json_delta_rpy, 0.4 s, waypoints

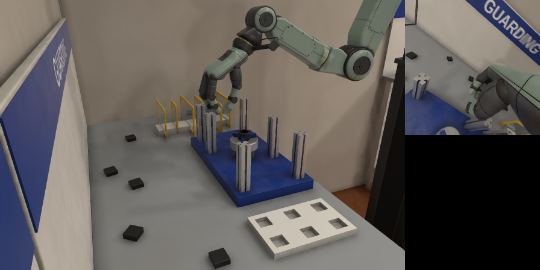R 645 25 229, 0 0 -100, 99 10 0, 18, tips 20 40 147, 27 77 149, 5 78 149, -16 80 145. Base. Camera 900 873 532, -20 -89 -41, -97 23 -4

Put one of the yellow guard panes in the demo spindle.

{"arm": {"position": {"x": 17.6, "y": -152.3, "z": -0.3}, "rotation": {"roll": -0.2, "pitch": 0.0, "yaw": -0.1}, "grip": 0.23, "thumb": {"thumb_x": -0.4, "thumb_y": -6.6, "thumb_z": 1.6}, "index": {"index_x": 0.0, "index_y": 1.6, "index_z": 1.4}, "middle": {"middle_x": 0.0, "middle_y": 0.9, "middle_z": 1.0}, "ring": {"ring_x": 0.0, "ring_y": 0.6, "ring_z": 0.0}}, "base": {"forward": -0.2, "left": 0.0, "turn_left": 0.0}}
